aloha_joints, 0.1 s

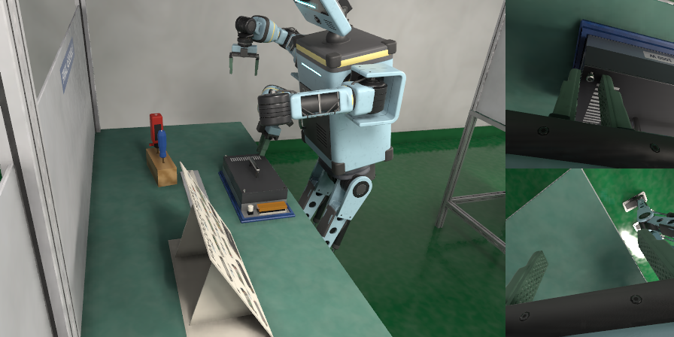R joints 105 103 -72 132 104 -106 -40, 239 -459 281, 0 0 -100, -94 34 0, 103. L joints 100 8 -107 126 64 -85 121, 287 -3 96, 27 0 -96, 1 100 0, 22. Torso joints 500. Base. Camera 794 1416 806, -28 -84 -46, -96 29 6
[1.739, 0.146, -1.870, 2.201, 1.116, -1.484, 2.117, 0.20, 1.824, 1.805, -1.256, 2.299, 1.812, -1.842, -0.695, 0.94, 0.500, 0.000, 0.000, 0.000]

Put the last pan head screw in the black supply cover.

[1.739, 0.146, -1.870, 2.201, 1.116, -1.483, 2.117, 0.21, 1.824, 1.805, -1.256, 2.299, 1.812, -1.842, -0.695, 0.94, 0.500, 0.000, 0.000, 0.000]
